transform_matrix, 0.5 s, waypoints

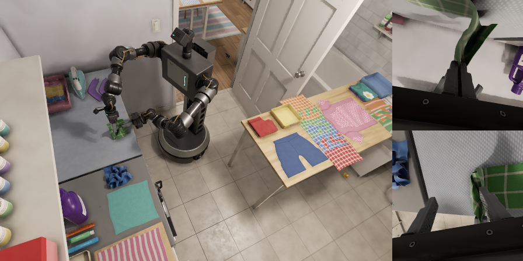R 693 -16 986, 25 25 -94, -24 -92 -31, 70. L 619 -16 939, 90 -39 -21, 40 92 0, 2. Base. Camera 989 880 2238, -45 -34 -83, -70 71 9
right matrix: 0.940 -0.238 0.246 0.693 -0.299 -0.921 0.251 -0.016 0.167 -0.309 -0.936 0.986; gripper: 0.070
left matrix: -0.189 0.395 0.899 0.619 0.082 0.919 -0.387 -0.016 -0.979 0.000 -0.206 0.939; gripper: 0.002
base: 0.000 0.000 0.000

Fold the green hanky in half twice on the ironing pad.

right matrix: 0.939 -0.253 0.232 0.689 -0.306 -0.923 0.232 -0.020 0.155 -0.289 -0.945 0.987; gripper: 0.066
left matrix: -0.188 0.401 0.897 0.618 0.083 0.916 -0.392 -0.018 -0.979 0.000 -0.206 0.939; gripper: 0.003
